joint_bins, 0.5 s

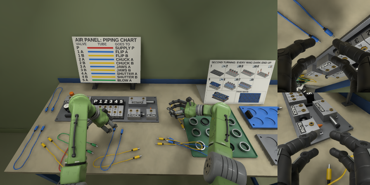R joints 25 0 61 25 95 -102 27, 614 -195 95, 42 78 -45, 89 -45 6, 21, tips 19 -19 147, 18 18 147, -18 19 147, -18 -18 146. L joints 5 -25 71 68 64 -127 -99, 505 155 97, 21 -30 -93, 82 58 0, 29, tips 18 23 147, 18 -23 147, -18 -23 147, -18 23 146. Torso joints 778. Base. Head 0 46. Camera 114 -1 746, 70 0 -72, 0 -100 0

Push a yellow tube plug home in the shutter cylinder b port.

133 151 101 114 123 136 119 42 128 128 128 128 128 128 128 128 128 128 128 128 128 128 128 128 128 128 128 59 128 128 128 128 128 128 128 128 128 128 128 128 128 128 128 128 128 128
